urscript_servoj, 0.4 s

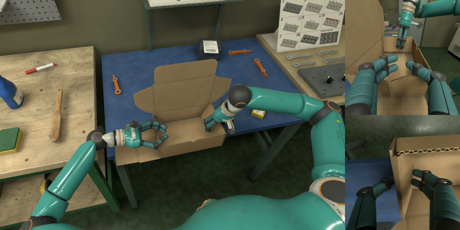R joints 90 60 -52 120 76 -94 -14, 484 -129 894, 23 7 -97, -2 100 7, 31, tips 0 -21 144, 12 29 146, -12 26 146. L joints 48 61 -23 106 136 -53 16, 468 90 934, 1 -99 -17, -100 0 -5, 16, tips 0 15 142, 12 -18 145, -12 -17 145. Torso joints 400. Base. Camera 24 181 1608, 60 -17 -78, -23 -97 3
servoj([1.5772, 1.0496, -0.9100, 2.0868, 1.3347, -1.6489, -0.2514]) # right
rq_move(192) # right
set_thumb([0.000, -0.021, 0.144]) # right
set_index([0.012, 0.029, 0.146]) # right
set_middle([-0.012, 0.026, 0.146]) # right
servoj([0.8400, 1.0703, -0.4039, 1.8569, 2.3657, -0.9217, 0.2761]) # left
rq_move(223) # left
set_thumb([0.000, 0.015, 0.142]) # left
set_index([0.012, -0.018, 0.145]) # left
set_middle([-0.012, -0.017, 0.145]) # left
set_torso([0.400])
set_base([0.000, 0.000, 0.0000])

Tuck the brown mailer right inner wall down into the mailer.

servoj([1.5827, 1.0455, -0.9308, 2.0835, 1.3084, -1.6677, -0.2563]) # right
rq_move(212) # right
set_thumb([0.000, -0.017, 0.143]) # right
set_index([0.012, 0.024, 0.145]) # right
set_middle([-0.012, 0.019, 0.145]) # right
servoj([0.8340, 1.0589, -0.4072, 1.8443, 2.3637, -0.9289, 0.2613]) # left
rq_move(191) # left
set_thumb([0.000, 0.025, 0.145]) # left
set_index([0.012, -0.024, 0.146]) # left
set_middle([-0.012, -0.024, 0.146]) # left
set_base([0.000, 0.000, -0.0001])
